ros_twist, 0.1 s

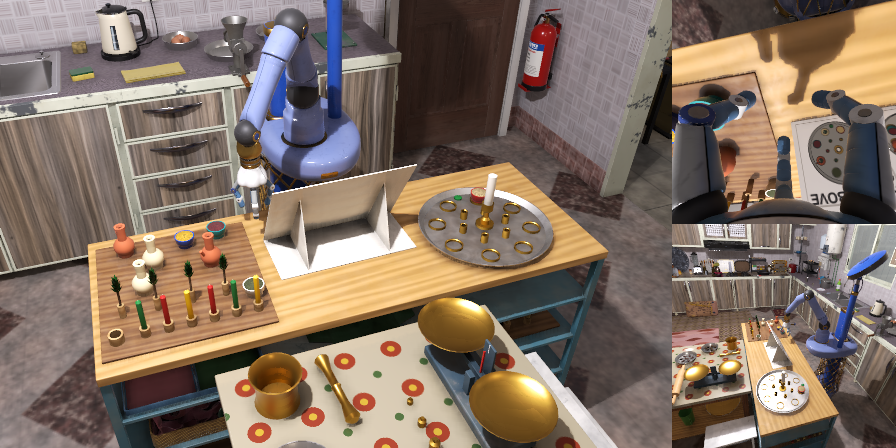R 366 -245 83, -1 1 -100, 63 78 1, 72, tips 0 -44 146, 38 22 147, -38 22 146. Base. Camera 1943 -516 1176, -76 26 -59, 32 95 0

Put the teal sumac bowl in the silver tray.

twist: {linear: {x: 0.012, y: -0.235, z: -0.005}, angular: {x: -0.02, y: -0.01, z: 0.16}}
gripper: {position: 0.072}
thumb: {thumb_x: 0.000, thumb_y: 0.000, thumb_z: 0.000}
index: {index_x: 0.000, index_y: 0.000, index_z: 0.000}
middle: {middle_x: 0.000, middle_y: 0.000, middle_z: 0.000}
cmd_vel: {linear: {x: 0.000, y: 0.000}, angular: {z: 0.00}}
